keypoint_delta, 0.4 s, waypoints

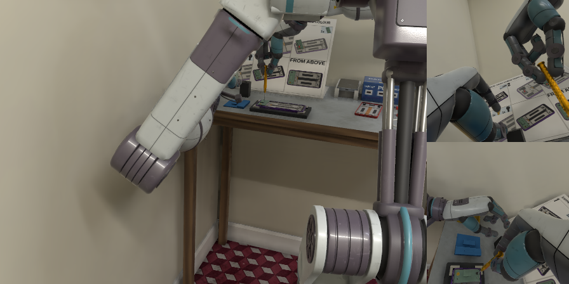R 185 308 1443, -3 100 6, -69 -6 72, 0, tips 22 48 152, 24 72 154, 9 56 78. L 96 349 1527, 44 36 82, 4 91 -42, 12, tips 22 -35 154, 23 -82 155, 9 -54 92. Base. Camera 1254, 1 37 93, 100 -3 0

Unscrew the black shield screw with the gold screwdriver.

R500496500500501500500501500t503516494i503483494m500500500 L500500500500504498500496502t500500500i500500500m500500500 B500500500
